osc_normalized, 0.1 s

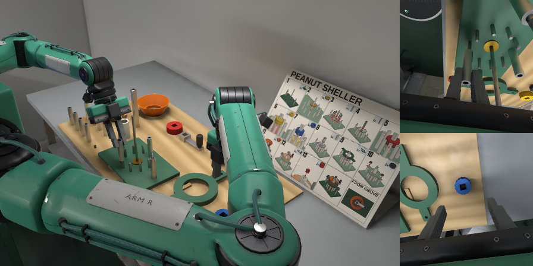R 483 -382 150, 0 0 -100, -17 -98 0, 70. L 442 -24 116, -7 -43 -90, 99 -17 0, 15. Camera -71 -777 723, 63 55 -54, 66 -75 1

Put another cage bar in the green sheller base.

[0.000, 0.000, 0.000, 0.000, 0.000, 0.000, -0.27, -0.002, 0.002, -0.008, 0.000, 0.000, 0.000, 0.79]
